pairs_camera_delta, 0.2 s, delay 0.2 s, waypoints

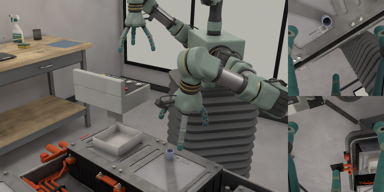R -37 -218 1395, 0 93 38, 16 37 -91, 142, tips 0 -82 147, 71 41 147, -71 41 147. L 120 99 992, -6 80 60, -76 -43 49, 142, tips 0 82 147, 71 -41 147, -71 -41 147. Camera 681, 0 -93 -38

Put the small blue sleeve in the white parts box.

R: position x=+0 y=+0 z=+0 rotation rx=-0.1 ry=+0.0 rz=+0.0 | L: position x=-28 y=-8 z=-7 rotation rx=-7.3 ry=-0.2 rz=-2.9
